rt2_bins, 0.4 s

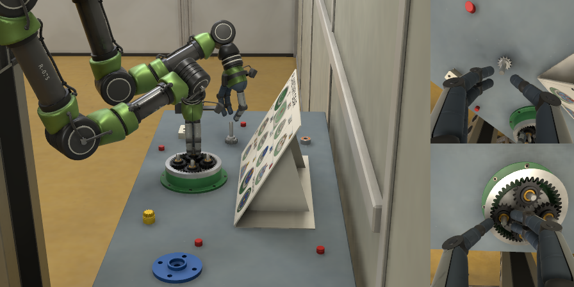R 382 178 76, 0 0 -100, 22 -98 0, 27, tips 0 -23 145, 12 22 147, -12 21 146. L 459 390 98, -9 9 -99, 70 -70 -12, 26, tips 0 22 146, 12 -21 147, -12 -21 147. Base. Camera 748 -1570 852, -16 91 -39, 99 16 -2

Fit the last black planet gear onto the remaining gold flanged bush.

0 128 128 128 128 128 128 225 128 134 128 128 122 128 128 123 128 128 128 128 128 128 128 202 128 128 128 128 128 128 128 128 128 128 128 128
